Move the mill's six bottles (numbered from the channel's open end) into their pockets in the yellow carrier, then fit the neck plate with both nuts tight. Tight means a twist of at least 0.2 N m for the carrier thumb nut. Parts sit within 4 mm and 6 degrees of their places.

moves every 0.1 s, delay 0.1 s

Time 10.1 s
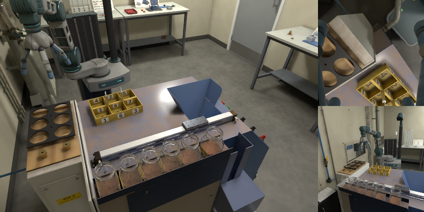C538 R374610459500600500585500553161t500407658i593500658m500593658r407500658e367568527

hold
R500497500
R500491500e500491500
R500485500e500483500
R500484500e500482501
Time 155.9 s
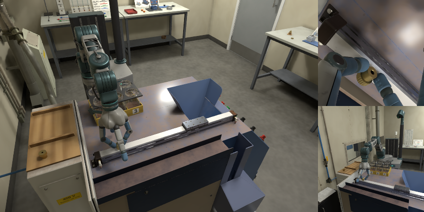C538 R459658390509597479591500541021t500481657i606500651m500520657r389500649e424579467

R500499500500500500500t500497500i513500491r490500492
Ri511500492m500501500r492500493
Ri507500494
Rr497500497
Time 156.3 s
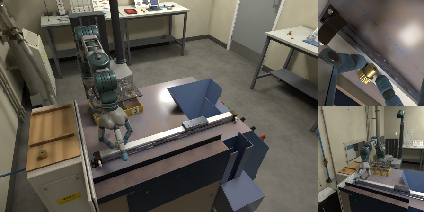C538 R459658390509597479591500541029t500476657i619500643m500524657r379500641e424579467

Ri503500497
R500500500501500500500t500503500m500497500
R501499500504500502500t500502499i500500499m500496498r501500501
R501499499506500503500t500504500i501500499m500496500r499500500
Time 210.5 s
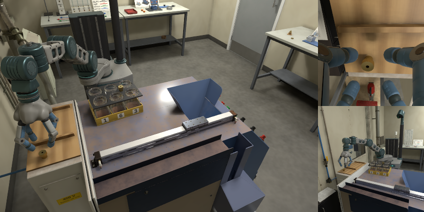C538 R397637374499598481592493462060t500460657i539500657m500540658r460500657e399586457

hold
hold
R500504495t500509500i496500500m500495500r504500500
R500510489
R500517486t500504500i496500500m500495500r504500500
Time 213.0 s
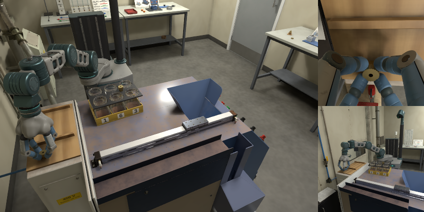C538 R397647369499598481592493462019t500481657i519500657m500519657r481500657e399593453

R511475523500494500500
R520477533500490500500
R527482540500486500500e500464539
R530485543501484500500e499469540
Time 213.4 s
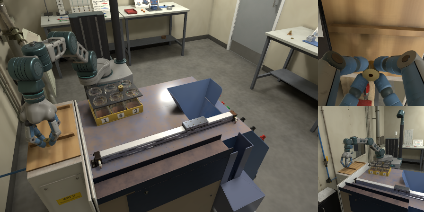C538 R403637380501598480596493472019t500481657i519500657m500519657r481500657e399577467

R528487544501484500500e500474538
R527489545501484500500e499478538
R526491547502483500500
R522493548503483500500
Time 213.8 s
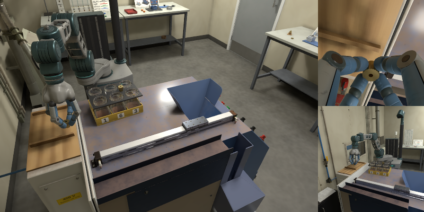C538 R414632396505598481600494493019t500481657i519500657m500519657r481500657e399568480

R519496549503483500500
R517498550503483500500
R516499552503483501500
R514500552503483501500
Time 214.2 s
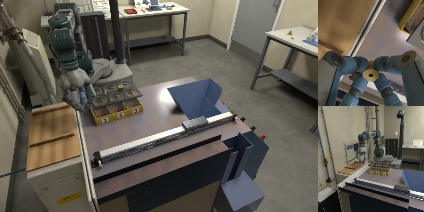C538 R423630417509598485598494517019t500481657i519500657m500519657r481500657e397563496

R515500552503482501500
R514500551503482501500
R514501550503483502500
R514501547502484502500
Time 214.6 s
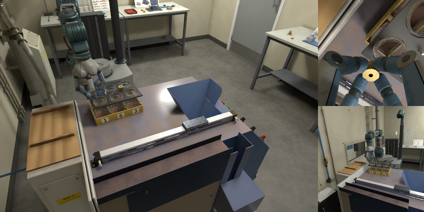C538 R429630439510599489591495541019t500481657i519500657m500519657r481500657e393561512

R512500541502486501500
R509500530502490501500
R506500518502493501500
R503500508
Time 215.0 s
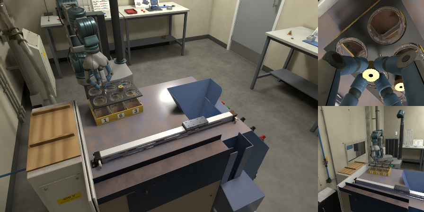C538 R433631457510599493581496558019t500481657i519500657m500519657r481500657e388562522

hold
hold
hold
Rt500508497i488501494m500485492r512501494
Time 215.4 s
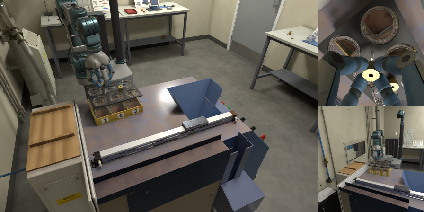C538 R434631459509599494579496561019t500481657i519500657m500519657r481500657e387562522

R500501500
R501503500500500499500
R501505500
R500506500
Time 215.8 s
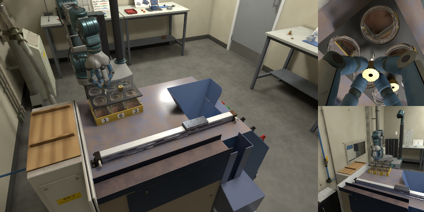C538 R434632459510599494579496561019t500481658i519500657m500519657r481500657e388562522

R500506500
R501505499500500499500
R501505499
R500505500
